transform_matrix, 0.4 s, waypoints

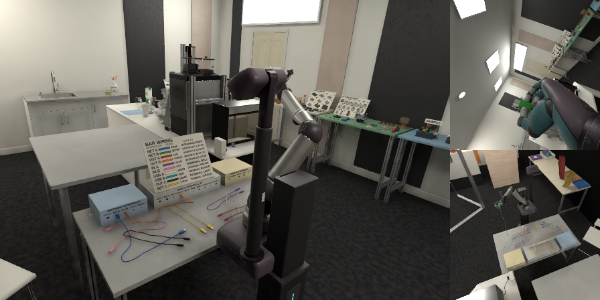R 494 -441 781, 92 14 38, 15 -99 0, 4, tips 17 33 107, 18 60 108, 7 45 63, -10 43 56, -22 42 51. Base. Camera -641 768 901, 73 -59 -34, -62 -79 4
matrix: -0.372 0.152 0.916 0.494 -0.059 -0.988 0.141 -0.441 0.926 -0.001 0.376 0.781; gripper: 0.004; thumb: 0.017 0.033 0.107; index: 0.018 0.060 0.108; middle: 0.007 0.045 0.063; ring: -0.010 0.043 0.056; little: -0.022 0.042 0.051
base: 0.000 0.000 0.000

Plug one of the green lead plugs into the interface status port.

matrix: -0.371 0.152 0.916 0.496 -0.056 -0.988 0.141 -0.435 0.927 0.001 0.375 0.783; gripper: 0.000; thumb: 0.018 0.040 0.104; index: 0.019 0.053 0.104; ring: -0.010 0.044 0.056; little: -0.021 0.042 0.051
base: 0.013 0.095 0.000
